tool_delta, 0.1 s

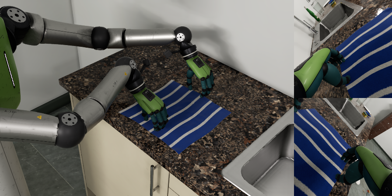R 32 832 905, 1 100 -1, 84 -1 -54, 46, tips 15 16 125, 21 78 125, 4 77 125, -12 79 122, -27 80 109. L 204 830 1079, 1 100 -1, -70 1 71, 46, tips 15 -16 124, 21 -77 125, 4 -78 125, -12 -78 122, -27 -80 109. Camera 1779, 1 63 78, 100 -1 0

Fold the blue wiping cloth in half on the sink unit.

R505500513500500501499t500500500i500500500m500500500r500500500l500500500 L494500516500500501501t499501500i500500500m500500500r500500500l500500500
